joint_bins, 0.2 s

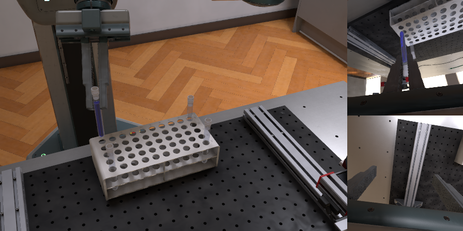R joints 92 35 -66 78 85 -115 42, 693 -277 209, 0 0 -100, 0 100 0, 128. L joints 90 18 -84 128 48 -96 89, 580 -41 156, 68 -21 -71, 29 96 0, 11. Torso joints 605. Camera 1113 -114 555, -71 30 -63, 37 93 2

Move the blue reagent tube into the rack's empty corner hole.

128 128 128 128 128 128 128 255 121 128 122 128 118 130 129 15 128
